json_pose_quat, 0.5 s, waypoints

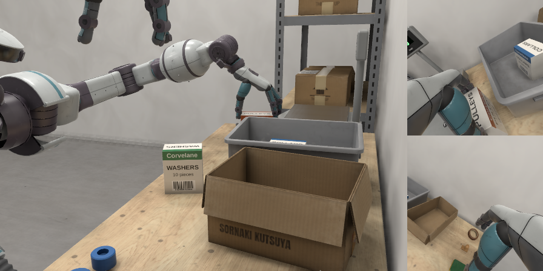R 601 -95 462, 0 0 -100, 100 0 0, 119, tips 21 -13 152, 30 130 154, 6 130 155. L 639 651 152, -1 0 -100, -98 -21 1, 104, tips 21 2 153, 30 -122 155, 6 -122 154. Camera 958 -656 484, -35 89 -29, 93 36 -3
{"right": {"position": [0.601, -0.095, 0.462], "rotation": [0.000, 0.707, 0.707, 0.000], "gripper": 0.119, "thumb": [0.021, -0.013, 0.152], "index": [0.030, 0.130, 0.154], "middle": [0.006, 0.130, 0.155]}, "left": {"position": [0.639, 0.651, 0.152], "rotation": [0.001, 0.777, -0.630, -0.003], "gripper": 0.104, "thumb": [0.021, 0.002, 0.153], "index": [0.030, -0.122, 0.155], "middle": [0.006, -0.122, 0.154]}}

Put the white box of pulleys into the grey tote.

{"right": {"position": [0.601, -0.096, 0.462]}, "left": {"position": [0.639, 0.651, 0.171], "gripper": 0.089, "thumb": [0.021, -0.022, 0.154], "index": [0.030, -0.111, 0.157], "middle": [0.006, -0.113, 0.155]}}
